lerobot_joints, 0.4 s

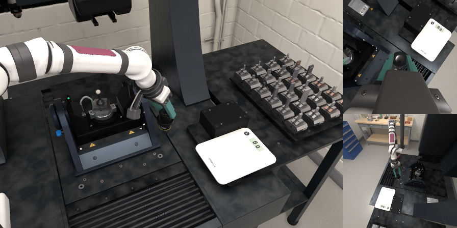R joints -15 27 89 -1 47 -35, 502 164 202, 37 23 -90, 51 -86 -1, 35. Camera 267 -377 749, 31 66 -69, 91 -42 0
{"j1.pos": -14.7, "j2.pos": 26.7, "j3.pos": 88.9, "j4.pos": -1.0, "j5.pos": 47.0, "j6.pos": -34.9, "grip.pos": 44}

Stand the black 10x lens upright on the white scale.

{"j1.pos": -8.2, "j2.pos": 42.1, "j3.pos": 68.1, "j4.pos": -6.6, "j5.pos": 51.7, "j6.pos": -28.0, "grip.pos": 32}
